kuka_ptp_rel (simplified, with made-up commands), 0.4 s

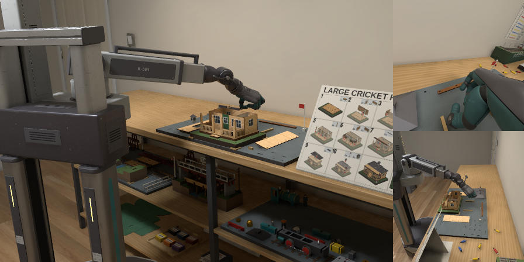R joints 45 79 77 4 -34 31, 569 -465 91, 42 11 -90, 33 -94 4, 15, tips 17 24 104, 17 72 105, 6 36 86, -9 31 78, -18 32 70. Torso joints 715. Base. Camera -1291 -1068 550, 87 41 -27, 41 -91 -5

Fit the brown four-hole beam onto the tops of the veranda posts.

PTP_REL {A1 4.75, A2 -0.32, A3 56.6, A4 21.18, A5 -6.75, A6 -31.09}
GRIP(11.9)
SET_thumb({thumb_x -0.2, thumb_y 1.8, thumb_z -0.2})
SET_index({index_x 0.5, index_y -1.8, index_z 0.8})
SET_middle({middle_x 0.1, middle_y 0.0, middle_z -0.2})
SET_ring({ring_x 0.0, ring_y -1.0, ring_z -0.1})
SET_little({little_x 0.8, little_y -0.5, little_z -0.1})
